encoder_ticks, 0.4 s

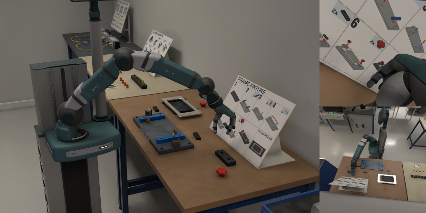R joints -63 39 76 33 -7, 355 602 87, 3 -12 -99, 36 93 -10, 30, tips 19 11 125, 19 66 127, 6 45 79. Torso joints 549. Base. Camera 1540 -321 807, -83 42 -38, 46 89 0
1332,2490,2916,2429,1964,30,19,11,125,19,66,127,6,45,79,549,0,0,2048

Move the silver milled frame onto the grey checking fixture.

1332,2490,2917,2428,1964,27,19,10,125,21,57,126,5,48,88,549,0,0,2048
